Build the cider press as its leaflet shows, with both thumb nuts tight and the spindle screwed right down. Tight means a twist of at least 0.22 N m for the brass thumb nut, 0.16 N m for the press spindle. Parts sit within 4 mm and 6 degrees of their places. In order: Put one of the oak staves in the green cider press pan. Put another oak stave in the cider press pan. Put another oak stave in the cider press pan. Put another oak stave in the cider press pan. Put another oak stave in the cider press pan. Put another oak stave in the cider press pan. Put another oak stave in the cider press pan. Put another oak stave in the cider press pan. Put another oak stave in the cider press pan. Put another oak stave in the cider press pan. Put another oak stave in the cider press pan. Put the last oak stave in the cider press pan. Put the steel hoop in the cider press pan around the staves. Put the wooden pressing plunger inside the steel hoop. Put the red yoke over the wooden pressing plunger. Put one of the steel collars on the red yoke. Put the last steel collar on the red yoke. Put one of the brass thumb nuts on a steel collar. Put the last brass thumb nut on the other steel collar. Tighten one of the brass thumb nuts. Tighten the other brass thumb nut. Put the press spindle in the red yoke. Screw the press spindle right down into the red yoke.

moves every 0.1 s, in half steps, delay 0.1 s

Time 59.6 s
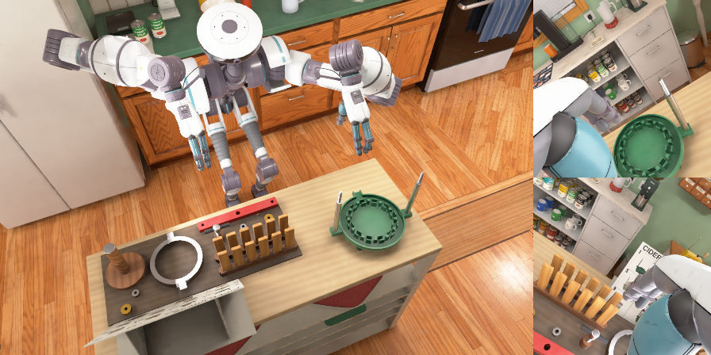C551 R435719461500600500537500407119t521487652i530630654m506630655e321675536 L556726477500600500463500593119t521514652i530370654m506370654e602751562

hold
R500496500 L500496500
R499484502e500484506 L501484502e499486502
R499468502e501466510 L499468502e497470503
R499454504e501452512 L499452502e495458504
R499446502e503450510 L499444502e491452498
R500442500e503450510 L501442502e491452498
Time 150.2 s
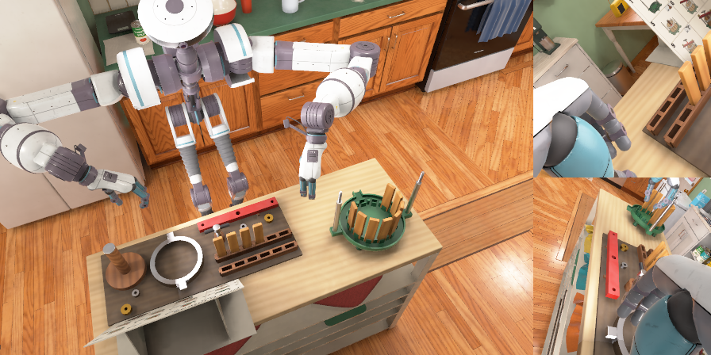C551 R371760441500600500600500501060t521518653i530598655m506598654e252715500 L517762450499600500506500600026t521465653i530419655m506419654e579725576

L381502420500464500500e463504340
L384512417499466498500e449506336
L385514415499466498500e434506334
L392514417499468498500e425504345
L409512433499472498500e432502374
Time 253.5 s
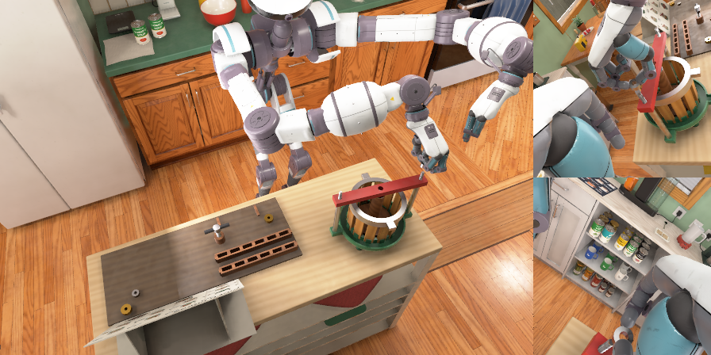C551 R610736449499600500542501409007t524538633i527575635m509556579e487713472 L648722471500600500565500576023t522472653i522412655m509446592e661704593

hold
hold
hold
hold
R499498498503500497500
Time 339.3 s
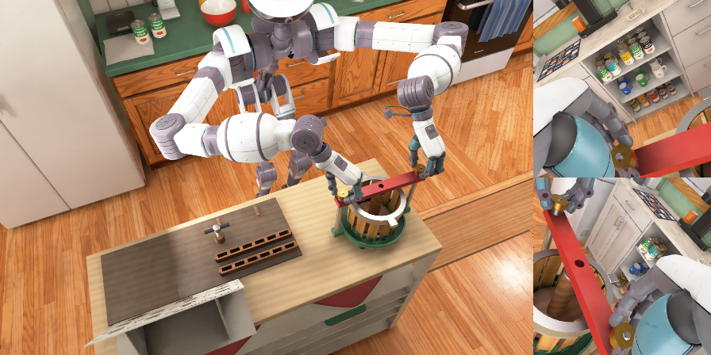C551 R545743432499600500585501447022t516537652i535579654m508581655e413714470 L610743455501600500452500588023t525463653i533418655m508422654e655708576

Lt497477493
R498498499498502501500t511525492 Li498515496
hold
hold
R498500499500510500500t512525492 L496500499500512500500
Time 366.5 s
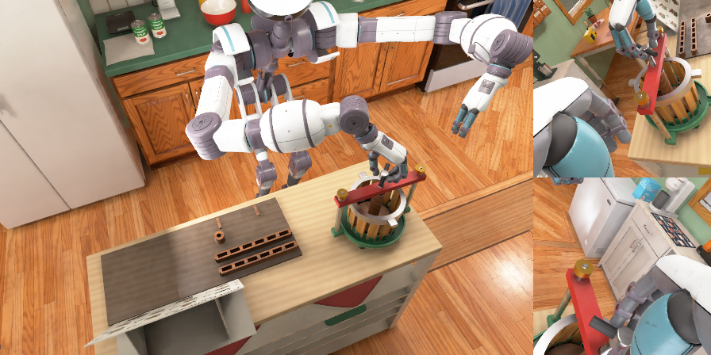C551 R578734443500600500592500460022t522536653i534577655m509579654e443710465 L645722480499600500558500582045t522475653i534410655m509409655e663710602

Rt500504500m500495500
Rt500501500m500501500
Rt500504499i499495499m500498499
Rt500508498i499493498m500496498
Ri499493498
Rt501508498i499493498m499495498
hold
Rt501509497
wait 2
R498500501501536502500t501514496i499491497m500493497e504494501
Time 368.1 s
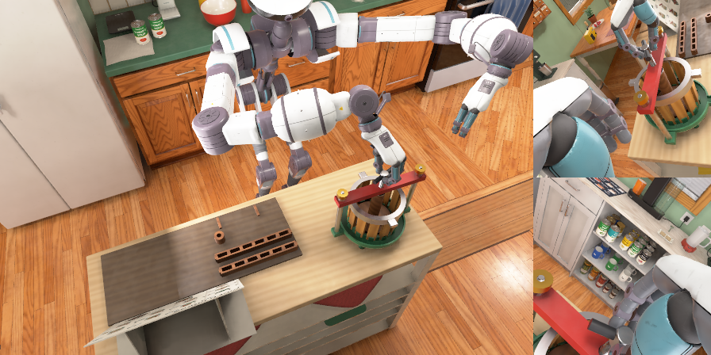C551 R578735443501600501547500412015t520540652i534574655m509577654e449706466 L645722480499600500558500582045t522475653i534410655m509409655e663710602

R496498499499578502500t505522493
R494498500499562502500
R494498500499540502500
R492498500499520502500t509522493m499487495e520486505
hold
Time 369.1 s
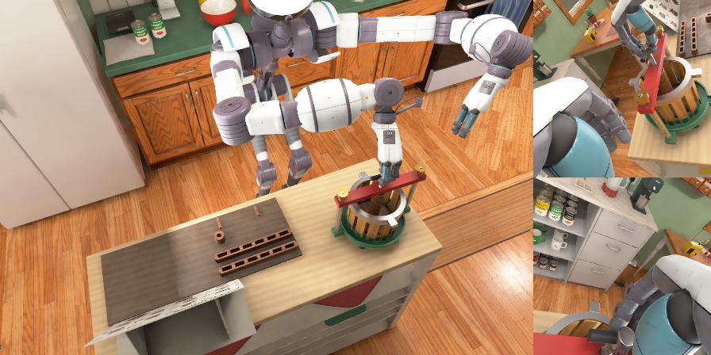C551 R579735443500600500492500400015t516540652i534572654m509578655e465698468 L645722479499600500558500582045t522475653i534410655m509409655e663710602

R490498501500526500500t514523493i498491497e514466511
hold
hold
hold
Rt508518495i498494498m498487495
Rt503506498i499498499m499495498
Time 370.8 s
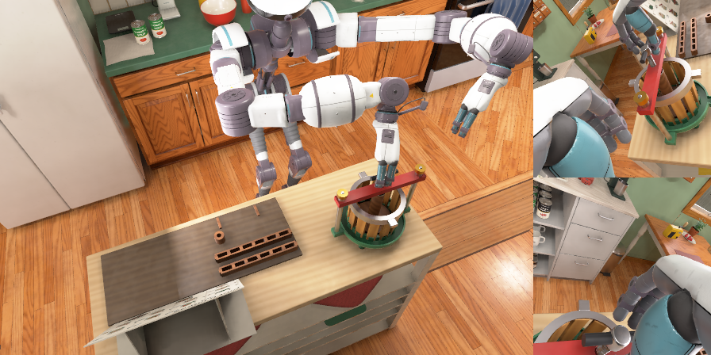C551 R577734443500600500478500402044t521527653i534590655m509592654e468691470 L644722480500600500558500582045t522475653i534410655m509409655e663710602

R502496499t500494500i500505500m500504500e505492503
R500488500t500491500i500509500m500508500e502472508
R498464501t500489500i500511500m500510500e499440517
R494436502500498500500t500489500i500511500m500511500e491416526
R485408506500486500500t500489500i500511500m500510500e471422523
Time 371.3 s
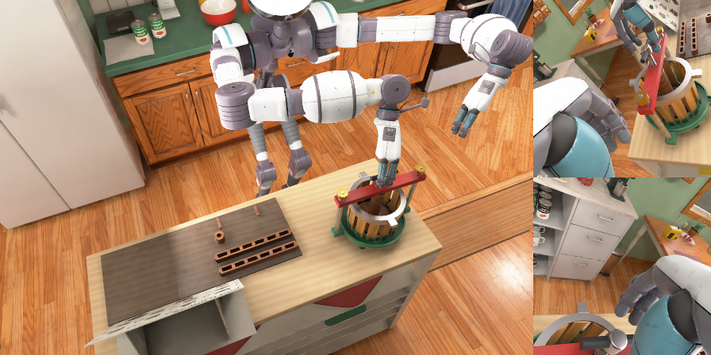C551 R577730442500600500478500402062t521517653i534599655m509599655e468686472 L645722479499600500558500582045t522475653i534410655m509409655e663710602

R470400511500472500500m500507500e446444514
R437416514502464499500e405466503
R405444518502460499500
R385470519502460499500
R378482524502460499500
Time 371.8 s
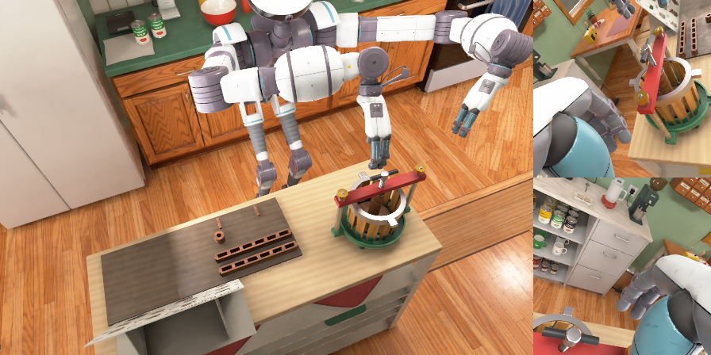C551 R563711446500600500505500400079t521508653i534608655m509608655e451673475 L645722480499600500558501582045t522475653i534410655m509409655e663710602

R374486527502462499500e342524509
R374482531502462499500e348538514
R374480533502462499500
R377482530502464501500
R396484522502472501500
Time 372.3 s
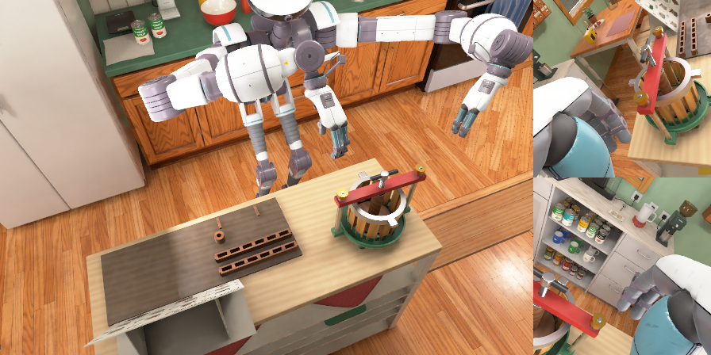C551 R533706454501600499537499407080t521508653i534608655m509608655e413681477 L645722480499600500558501582045t522475653i534410655m509409655e663710602

R423490516502478501500
R461498509
hold
hold
hold
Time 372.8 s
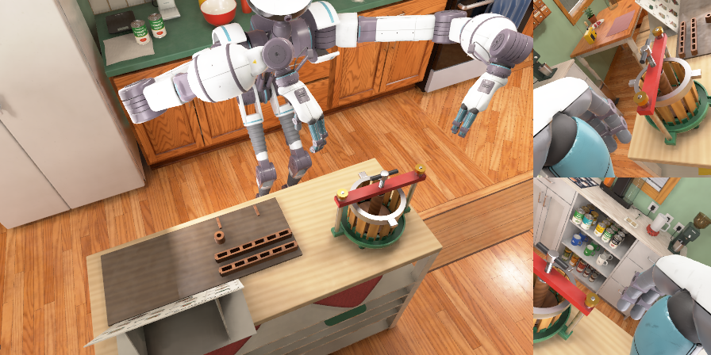C551 R519705457500600500549500413080t521508653i534608655m509608655e396687482 L645722480500600500558500582045t522475653i534410655m509409655e663710602

R500500500
hold
hold
hold
hold
hold
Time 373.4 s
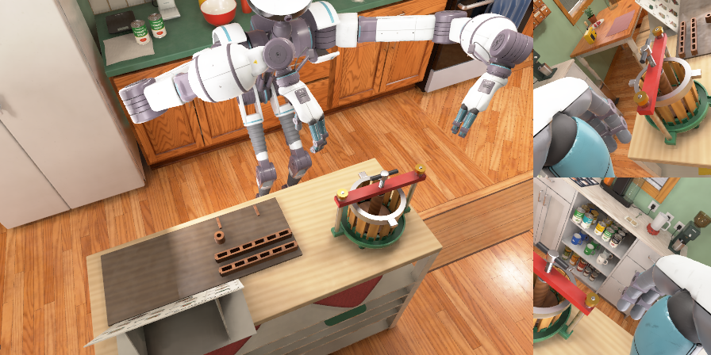C551 R519704457500600500549500413080t521508653i534608655m509608655e396687482 L644722480500600500558500582045t522475653i534410655m509409655e663710602

hold
hold
hold
hold
hold
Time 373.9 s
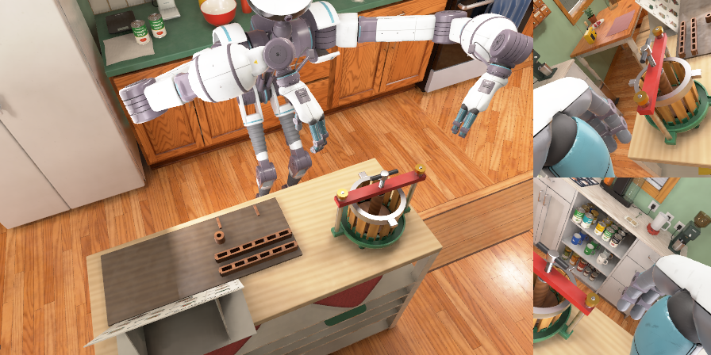C551 R519705457500600500549500413080t521508653i534608655m509608655e396687482 L645722480500600500558500582045t522475653i534410655m509409655e663710602

hold
hold
hold
hold
hold
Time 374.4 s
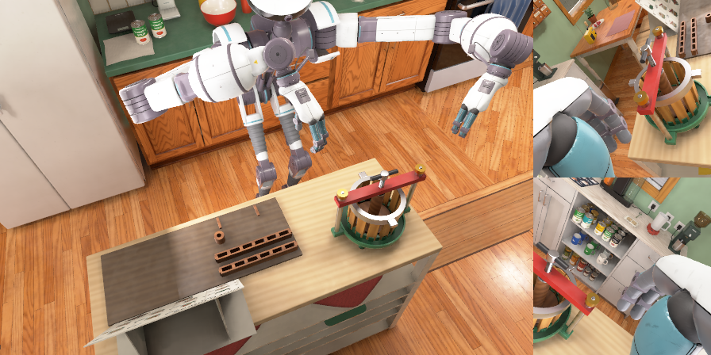C551 R519705457500600500549500413080t521508653i534608655m509608655e396687482 L645722480499600500558500582045t522475653i534410655m509409655e663710602

done
